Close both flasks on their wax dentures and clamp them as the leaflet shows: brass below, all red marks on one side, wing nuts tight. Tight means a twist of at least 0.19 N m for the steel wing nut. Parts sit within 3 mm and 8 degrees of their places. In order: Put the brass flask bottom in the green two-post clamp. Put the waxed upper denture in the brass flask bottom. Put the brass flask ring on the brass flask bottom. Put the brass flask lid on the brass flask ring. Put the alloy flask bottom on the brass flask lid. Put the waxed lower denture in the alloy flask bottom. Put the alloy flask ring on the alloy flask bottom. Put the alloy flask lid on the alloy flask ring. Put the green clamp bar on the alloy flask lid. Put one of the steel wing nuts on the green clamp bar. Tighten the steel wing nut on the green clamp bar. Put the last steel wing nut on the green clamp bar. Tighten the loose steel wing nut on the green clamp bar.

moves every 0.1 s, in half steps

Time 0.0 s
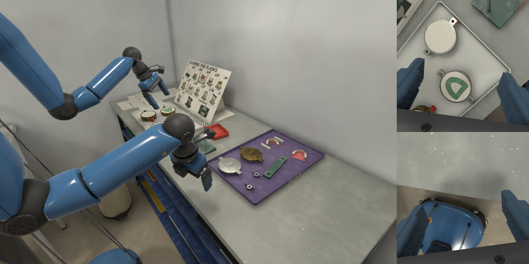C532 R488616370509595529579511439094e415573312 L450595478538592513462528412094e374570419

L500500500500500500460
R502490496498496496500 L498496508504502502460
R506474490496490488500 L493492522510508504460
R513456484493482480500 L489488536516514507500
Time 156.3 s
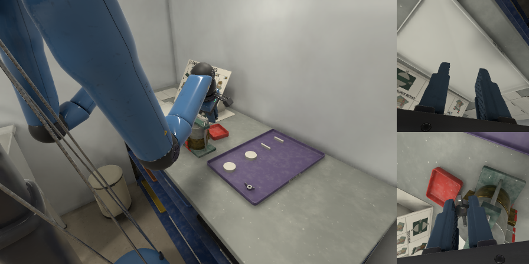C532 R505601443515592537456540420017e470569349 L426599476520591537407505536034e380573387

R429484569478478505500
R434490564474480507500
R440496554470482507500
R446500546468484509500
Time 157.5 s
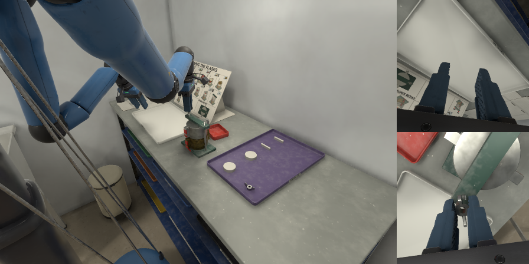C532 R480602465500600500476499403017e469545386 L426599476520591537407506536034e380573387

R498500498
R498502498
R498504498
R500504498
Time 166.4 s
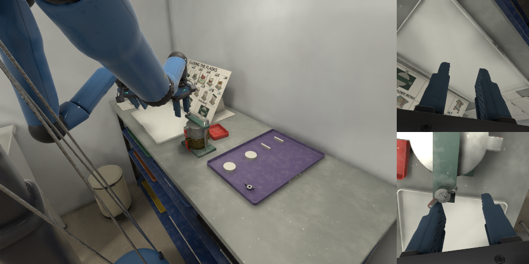C532 R474606464499600500438499422047e466546385 L425599476520591537407506536034e380573387

R543500480
R539500465
R524500459
R508500458
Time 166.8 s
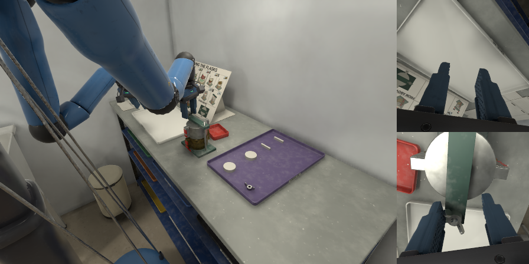C532 R482606458500600500438500422048e469551379 L426600476520591537407506536034e380573387

R491500466
R477500477
R462500491
R456500504
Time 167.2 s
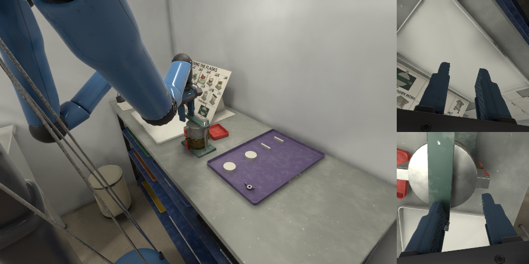C532 R478606453500600500438500422048e467556374 L426599476520591537407506536034e380573387

R457500518
R463498531
R472498539
R484500539
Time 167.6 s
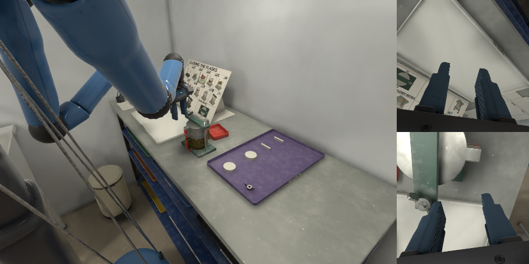C532 R470606459500600500438500422047e464552380 L426599475520591537407505536034e380573387

R487498532
R489498524
R509500526
R531500527
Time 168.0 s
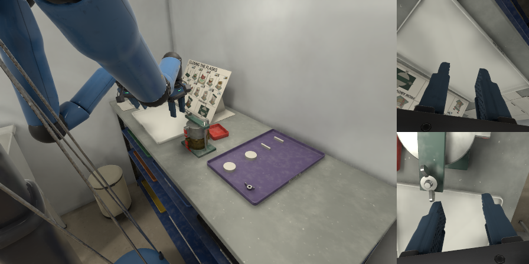C532 R469606466500600500438500422048e464546386 L426599476520591537407506536034e380573387

R546500512
R550502492
R541502484
R525502483
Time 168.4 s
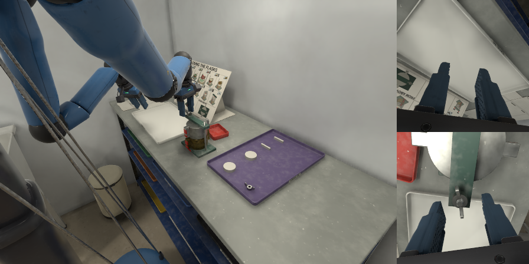C532 R479606466499600500438500422048e468545386 L426600476520591537407506536034e380573387

R512500490
R502500496
hold
hold
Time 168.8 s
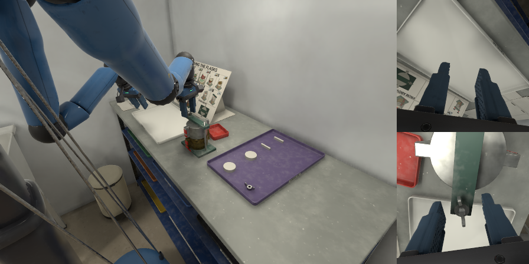C532 R480607464500600500438500422048e469546385 L426599476520591537407506536034e380573387

hold
hold
R502498500
hold
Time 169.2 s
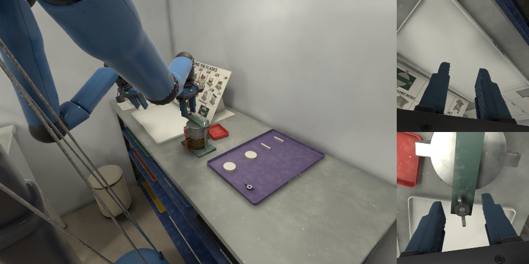C532 R481607464500600500438500422048e469546385 L426599476520591537407506536034e380573387

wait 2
R500500500500500500460
R500500500500500500460
R500500500500500500460
hold
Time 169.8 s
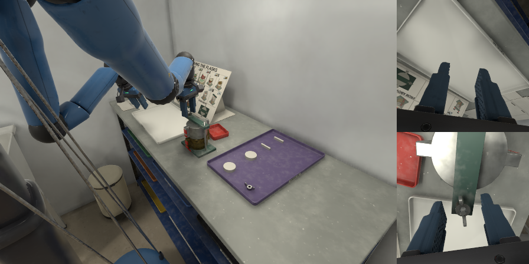C532 R481607465500600500438500422038e469545386 L426599476520591537407506536034e380573387

R500498500500500500462
hold
hold
hold
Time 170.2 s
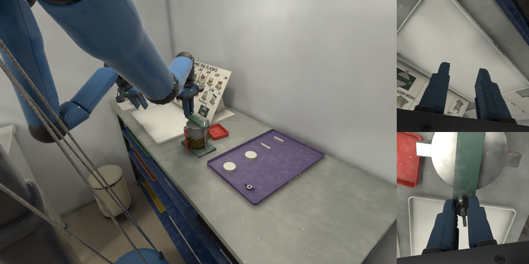C532 R481607465500600500438500422017e469545386 L426599476520591537407506536034e380573387

R500498500500522500500
R500498500500562500500
R500498500500588500500
R500498500500594500500
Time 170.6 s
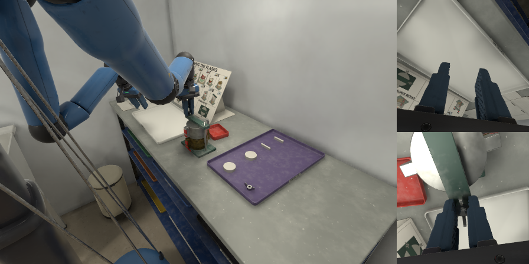C532 R481607465500600500408500461017e469545385 L426599476520591537407506536034e380573387

R500500500498594500500
R500500500498596500500
R500500500500596500500
R500500500500596500500
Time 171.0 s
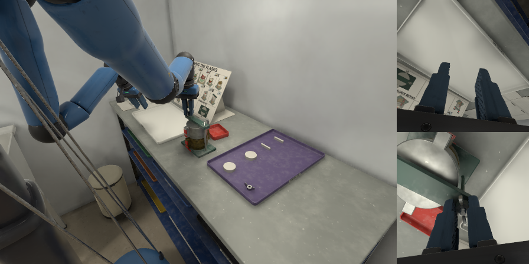C532 R481607464500600500405500533017e469545386 L426599476520591537407506536034e380573387

R500500500500596500500
R500500500500594500500
R500500500500594500500
R502500500500596500500
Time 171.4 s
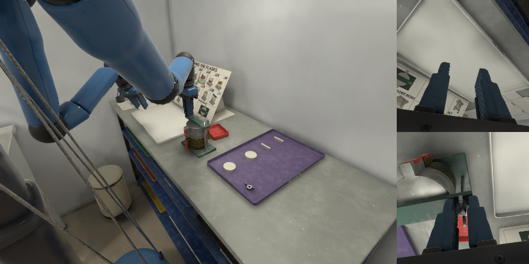C532 R480607465499600500452500588017e469545386 L426599476520591537407506536034e380573387

R502500500498596500500
R502500500498596500500
R502500500500594498500
R500500500500594498500
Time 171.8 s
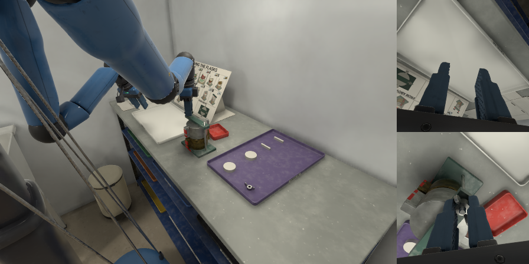C532 R481607465500600500523500597016e469545386 L426599476520591537407506536034e380573387

R498500500500586500500
R498500500500568500500
R498500500500544500500
R500500500500522500500
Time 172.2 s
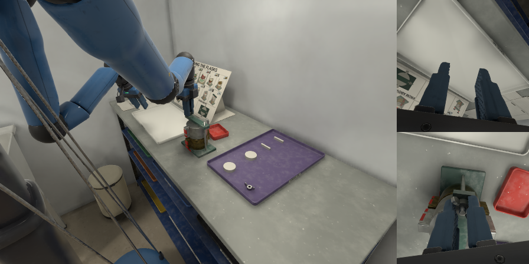C532 R481607464500600500561501579016e469545386 L426599476520591537407506536034e380573387

hold
hold
R500500500500502500516
hold
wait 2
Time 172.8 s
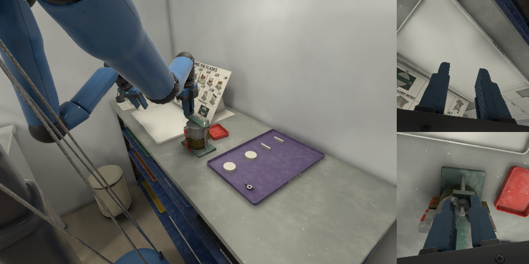C532 R481607464500600499562501579028e469545386 L426599476520591537407506536034e380573387

hold
hold
R498494500
R500474500
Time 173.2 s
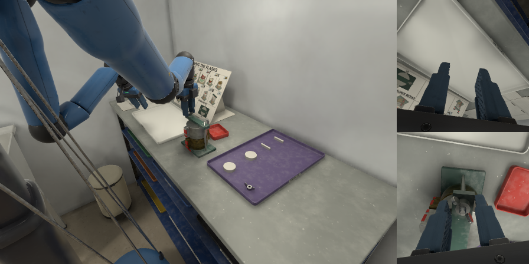C532 R481606464500600499562501578032e469545386 L426599476520591537407506536034e380573387

R500456496502498500500
R505458480508482498500
R512470460516464495500
R516494445522450489500
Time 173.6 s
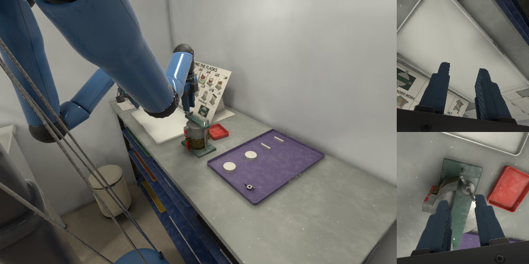C532 R482598459502600509546491588032e469552378 L426600476520591537407506536034e380573387

R516514437525442485500
R517524435523440483500
R519524435523440479500
R523526431519436475500
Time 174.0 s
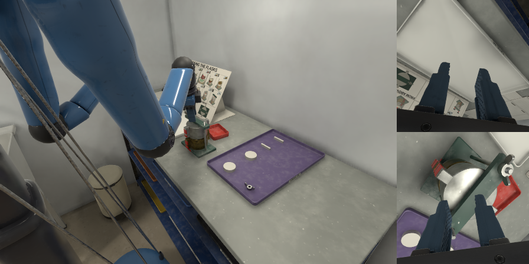C532 R486603444507595529500471596032e466567355 L426599476520591537407506536034e380573387

R527528427515432471500
R537530423507428466500
R543534418497424462500
R549534416490422460500
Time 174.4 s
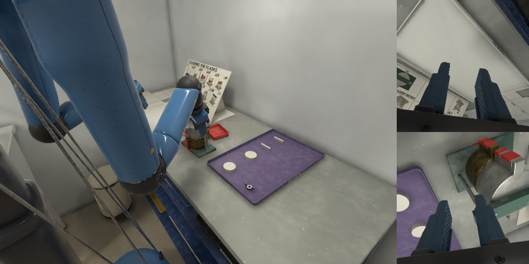C532 R495610427512592538441476577032e463573333 L426599476520591537407506536034e380573387

R553534416484420459500
R555536418479420461500
R557536420477422463500
R557534424475422469500
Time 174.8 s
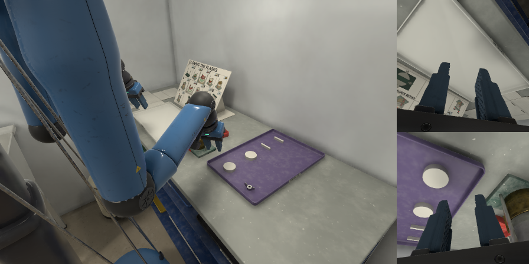C532 R508617408517593533405507529032e459574321 L426599476520591537407506536034e380573387

R559534428471424477500
R560532436469428485500
R560528444468432493500
R560528448468436499500
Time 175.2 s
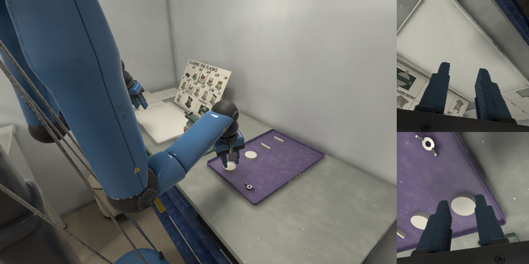C532 R521624394511597519405516472032e461574322 L426599476520591537407506536034e380573387

R560526450470436503500
R558524450472438507500
R552524454474442507500
R537528467482458505500
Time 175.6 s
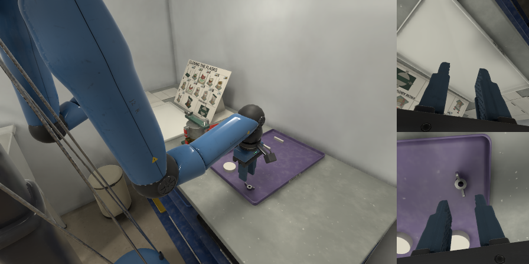C532 R533630384501600502427502431032e471573330 L426599476520591537407506536034e380573387

R521530481490478504500
R508520492496490502500
hold
hold
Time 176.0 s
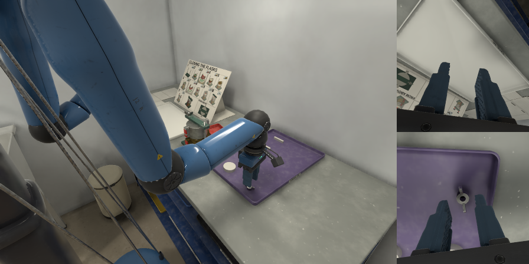C532 R535634382499600500432499426032e473572332 L426599476520591537407506536034e380573387

hold
R500518500500502500500
R498538502
R500538502
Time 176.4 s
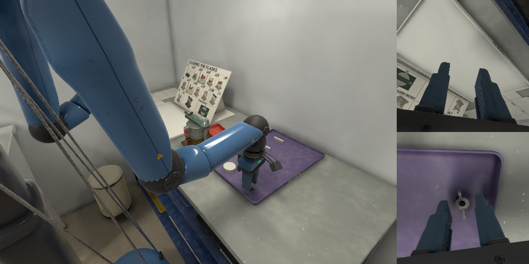C532 R534639383499600499432499427032e474572332 L426599476520591537407506536034e380573387

R500530500
R500516500
hold
hold
hold
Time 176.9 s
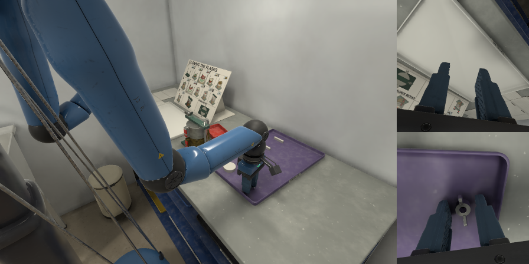C532 R535642383499600500432499427032e474572332 L426599476520591537407506536034e380573387

R500500500500500500468
hold
hold
hold
hold
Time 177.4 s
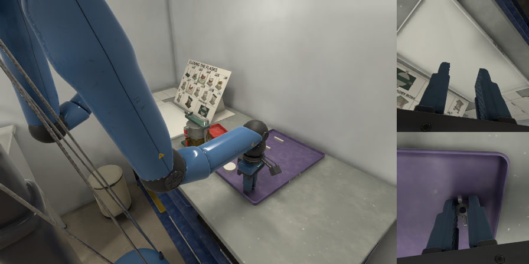C532 R535642383499600500432499427017e474572333 L426599476520591537407506536034e380573387

hold
R500496500
R500482500
R500468500
R498464498
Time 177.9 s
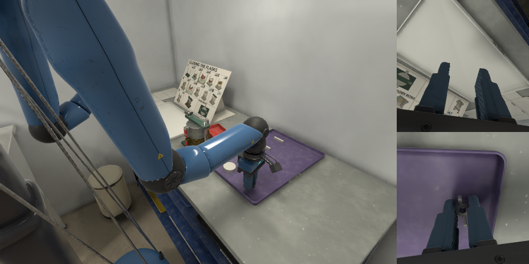C532 R535639383500600500432500427017e474572332 L426599476520591537407506536034e380573387

R498466498
R500478500
hold
hold
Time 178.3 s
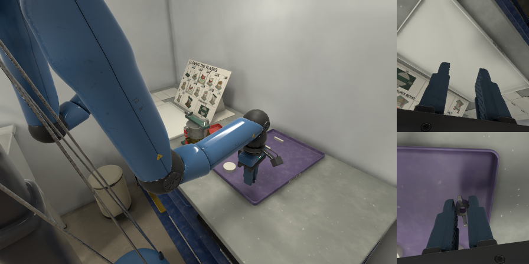C532 R535634383499600500432499427017e473572332 L426599476520591537407506536034e380573387

hold
R490492508506496496500
R477486515510490490500
R463480523515484487500
